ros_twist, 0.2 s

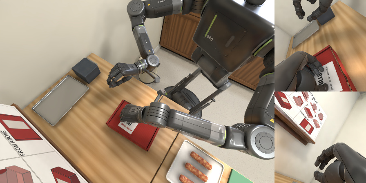R 595 -75 1044, 88 3 -47, 47 1 88, 9, tips 15 35 124, 24 58 125, 6 59 126, -10 40 66, -21 39 59. L 569 74 943, 0 0 -100, -59 81 0, 30, tips 15 -24 125, 21 -69 125, 4 -69 125, -12 -70 122, -27 -72 109. Base. Camera 638 251 1539, -22 -42 -88, -88 48 -1

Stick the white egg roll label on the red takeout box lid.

right_twist: {linear: {x: 0.002, y: 0.000, z: -0.002}, angular: {x: 0.00, y: 0.00, z: 0.00}}
right_gripper: {position: 0.008}
right_thumb: {thumb_x: 0.000, thumb_y: 0.000, thumb_z: 0.000}
right_index: {index_x: 0.000, index_y: 0.000, index_z: 0.000}
right_middle: {middle_x: 0.000, middle_y: 0.000, middle_z: 0.000}
right_ring: {ring_x: 0.000, ring_y: 0.000, ring_z: 0.000}
right_little: {little_x: 0.000, little_y: 0.000, little_z: 0.000}
left_twist: {linear: {x: -0.033, y: -0.019, z: 0.060}, angular: {x: 0.00, y: 0.00, z: 0.00}}
left_gripper: {position: 0.029}
left_thumb: {thumb_x: 0.005, thumb_y: -0.002, thumb_z: -0.001}
left_index: {index_x: 0.000, index_y: 0.000, index_z: 0.000}
left_middle: {middle_x: 0.000, middle_y: 0.000, middle_z: 0.000}
left_ring: {ring_x: 0.000, ring_y: 0.000, ring_z: 0.000}
left_little: {little_x: 0.000, little_y: 0.000, little_z: 0.000}
cmd_vel: {linear: {x: 0.000, y: 0.000}, angular: {z: 0.00}}
